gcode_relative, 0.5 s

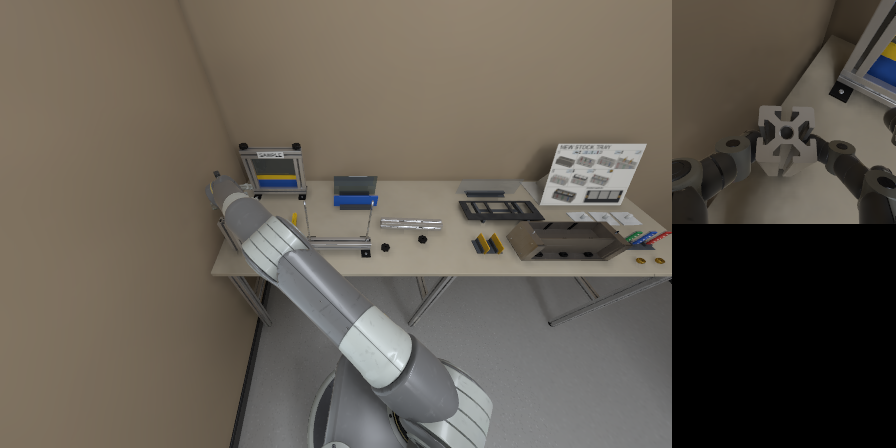R 620 742 158, 53 46 -72, 65 -76 0, 32, tips 0 -29 175, 30 95 176, 0 27 177, -30 95 176. Base. Camera 17 173 821, 64 12 -76, 19 -98 0

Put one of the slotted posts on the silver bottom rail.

G91 G1 X-0.3 Y-0.8 Z45.4 A0.0 B0.0 C0.0 S17.2
